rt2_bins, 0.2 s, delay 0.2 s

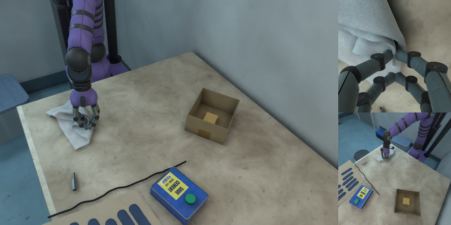R 461 -195 41, 19 -8 -98, 40 91 0, 0, tips 19 -8 148, 18 8 148, -18 6 147, -18 -5 148. Camera 1158 -376 801, -55 44 -71, 56 83 8

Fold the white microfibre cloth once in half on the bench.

0 129 128 131 128 128 128 255 128 128 128 128 128 128 128 128 128 128 128 128
